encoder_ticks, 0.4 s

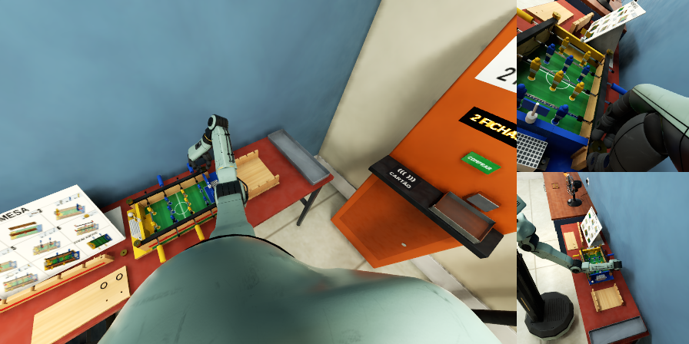R joints 9 45 58 39 -103 -86, 716 24 110, 0 1 -100, 7 100 1, 17, tips 22 37 148, 31 72 150, 8 74 150, -13 51 67. Torso joints 664. Base. Head -23 54. Camera 98 -29 815, 55 -23 -80, -38 -92 0
2150,2558,2712,2488,872,1070,17,22,37,148,31,72,150,8,74,150,-13,51,67,664,0,0,2048,1791,2657

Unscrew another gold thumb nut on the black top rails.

2147,2561,2707,2482,874,1072,21,21,35,149,32,74,150,8,76,150,-13,50,68,664,0,0,2048,1791,2657
